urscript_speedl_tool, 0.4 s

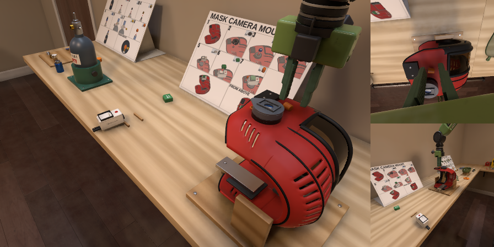R 201 235 393, -1 100 0, 77 1 -63, 27. Camera 462, 0 59 81, 100 -1 0

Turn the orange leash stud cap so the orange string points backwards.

speedl(in_tool([-0.001, 0.004, -0.006, 0.00, 0.00, -0.68]), a=5)
rq_move(188)
